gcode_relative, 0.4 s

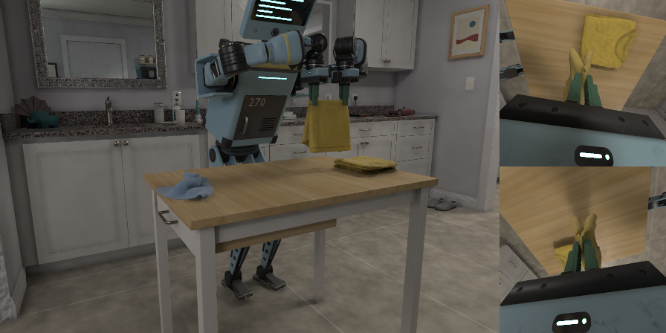R 490 -85 1021, 0 0 -100, -96 26 0, 8. L 526 50 1021, 0 0 -100, 96 -27 0, 8. Base. Camera 1364 -1059 1017, -78 60 -18, 61 79 -1

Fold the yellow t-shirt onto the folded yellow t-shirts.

T2 G91 G1 X0.0 Y0.0 Z0.0 A0.0 B0.0 C0.0 S8.3
M100 (base) 8.8 16.8 1.3
